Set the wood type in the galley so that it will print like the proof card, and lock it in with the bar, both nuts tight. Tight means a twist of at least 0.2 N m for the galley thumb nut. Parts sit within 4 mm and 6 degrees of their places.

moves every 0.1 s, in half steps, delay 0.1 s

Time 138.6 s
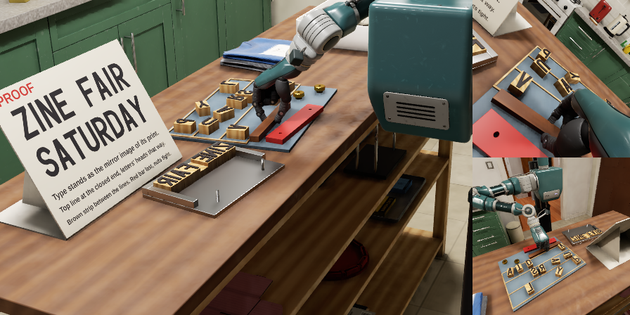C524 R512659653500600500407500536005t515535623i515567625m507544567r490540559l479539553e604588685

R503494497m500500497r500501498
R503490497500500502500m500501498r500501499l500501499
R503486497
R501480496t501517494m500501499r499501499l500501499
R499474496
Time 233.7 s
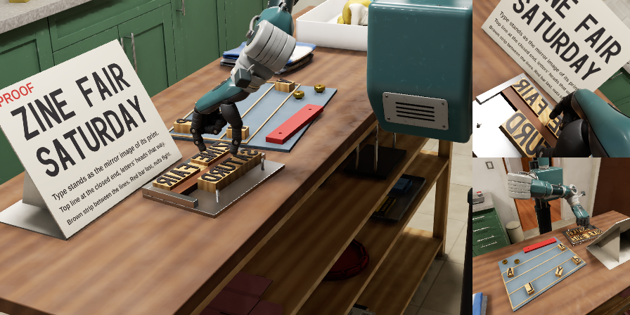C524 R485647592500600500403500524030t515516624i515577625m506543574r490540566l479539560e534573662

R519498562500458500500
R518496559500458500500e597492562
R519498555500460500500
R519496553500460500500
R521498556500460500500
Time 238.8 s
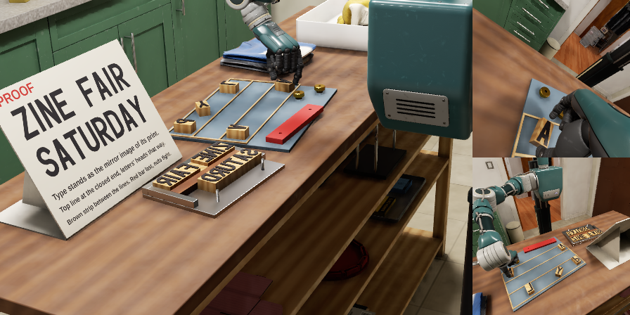C524 R520655708500600500580500440030t515516624i515578625m506543574r490540566l479539560e567587682

R501508496
R500506498
R500506498
hold
hold
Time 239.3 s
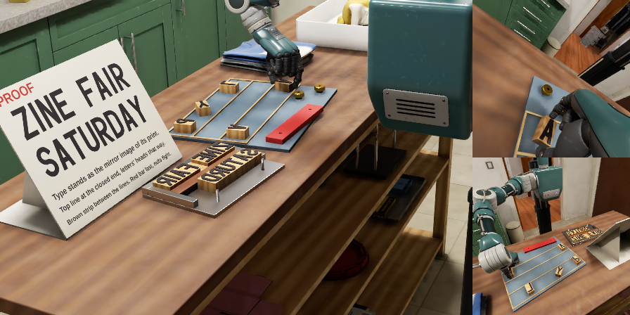C524 R520657708500600500580500440030t515516624i515578625m506543574r490540566l479539560e566588682

hold
Rt500505500i500495500
hold
Rt500505500i500495500
Rt500504500i500495500
Ri500496499
Rt500507499i501492499m500500498r500501498l500500498
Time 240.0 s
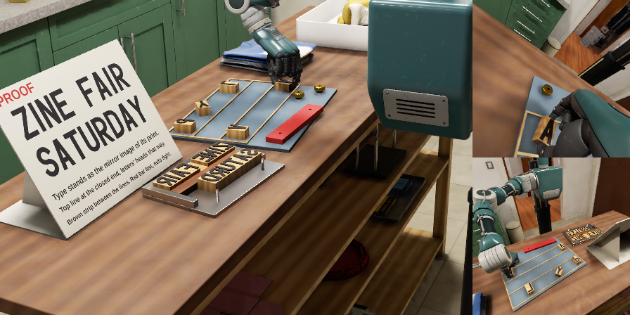C524 R520657708500600500580500440024t515520625i515574626m506543574r490540566l479539560e566588682

Rt501511498i502489498m500500497r500500497
Rm500500497r500500497l501500497
Rt501513498i501488498m500500497r500500497
Rm500500497r500500497l501500498
R503494497m500500497r500500497l500500498
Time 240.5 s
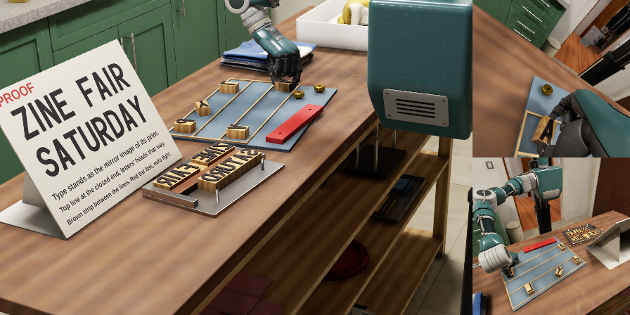C524 R520657708500600500580500440022t515521625i515573626m506544569r490540562l479539556e566588682

R502488498
R500478498m500500497r500501497l500500498
R501470496
R501464496m500500497r500501497l500501498
R503462495
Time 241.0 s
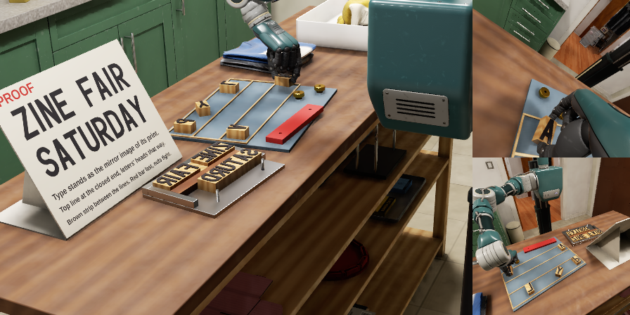C524 R520652708500600500580500440022t515521625i515573626m507544565r490541558l479540553e567586682

R500472490498504500500
R498484483498508500500m500501498r500501499l500501499
R493492474500516500500
R490494463500522498500
R486494452500528500500m500501500r499501499l500501499e506494501
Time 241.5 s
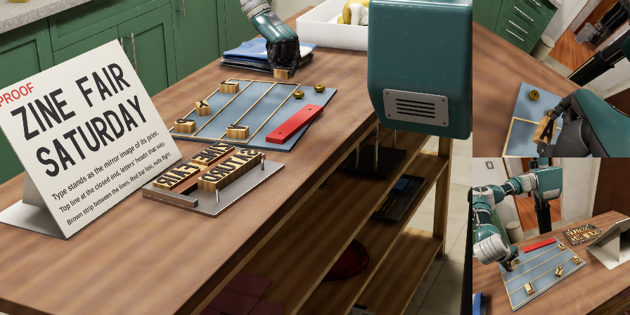C524 R519648703500600500574500433023t515521625i515573626m507545563r490542556l478541552e569585683

R481494445500534500500
R482492441500538500500
R483492437500540500500
R481494437500542502500
R480498434500542502500
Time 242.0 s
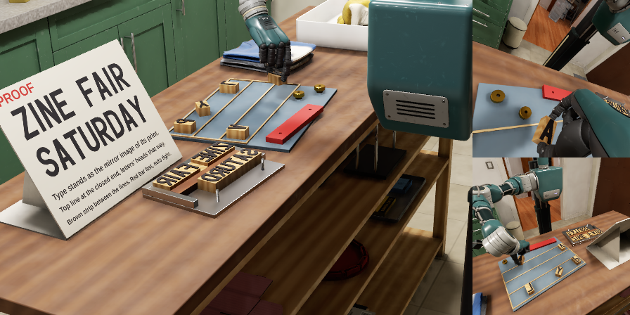C524 R514647689500600500549500413023t515521625i515573626m506545563r490543556l478542551e574584684

R480500434498542500500
R482500433498540500500e524498503
R481496435500542502500
R481494435500542502500
R481498435500542502500
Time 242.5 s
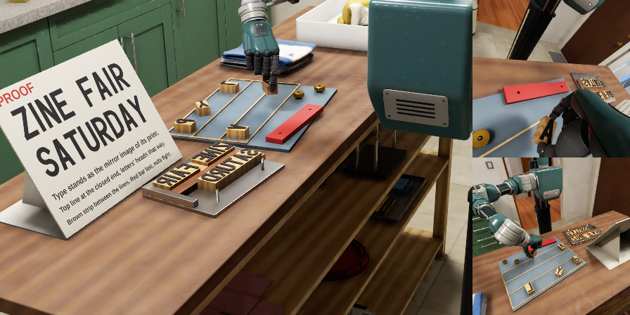C524 R510646673501600500514500401023t515521625i515573626m506545563r490543556l478542551e580584685

R481500435500540500500
R479500436500542500500
R477498436500542502500e516494501
R480498434500542502500
R482498433500540502500
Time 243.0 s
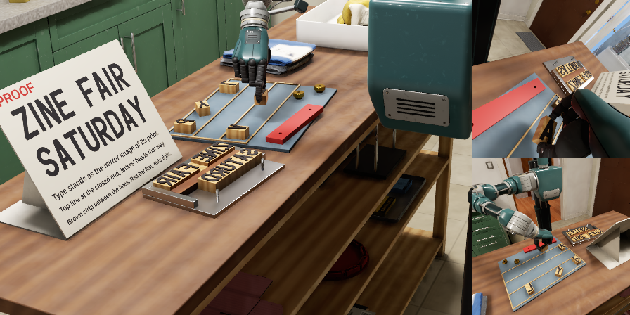C524 R504646658501600500479500402023t515521625i515573626m506545563r490543556l478542551e585583685

R484498433500540500500
R484494433500542502500
R480494432500542502500e504488499
R478498430500542502500
R474498431500542500500
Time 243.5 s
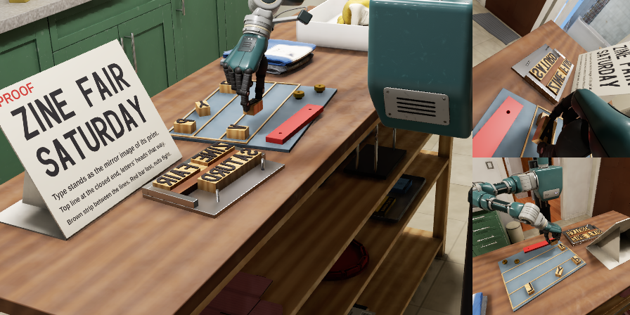C524 R499646641500600500446500416023t515521625i515573626m506545563r490543556l478542551e586581685

R476496433500542500500
R478496434500542500500e469468493
R482498433500542500500
R481500435500542500500
R481502437500542500500
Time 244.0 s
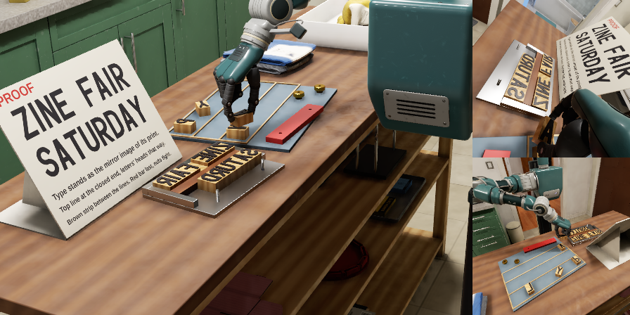C524 R494646625501600500420501441023t515521625i515573626m506545563r490543556l478542551e577573683

R479504438500542500500
R479502436500542500500
R479500436500542502500
R480498434500542502500
R478496434500542502500
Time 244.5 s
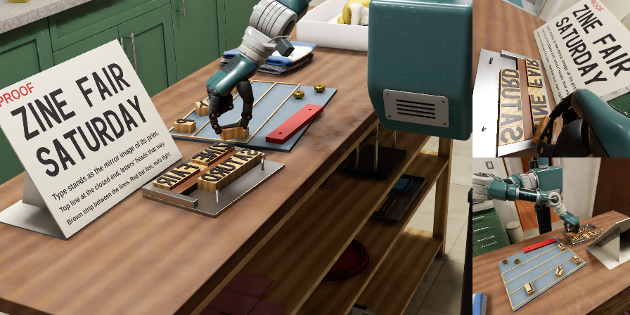C524 R489646610500600500404500472023t515521625i515573626m506545563r490543556l478542551e561573679

R478496432500542500500
R478498432500542500500e406504451
R480500434500542500500
R480502434500542500500
R481504435500542500500
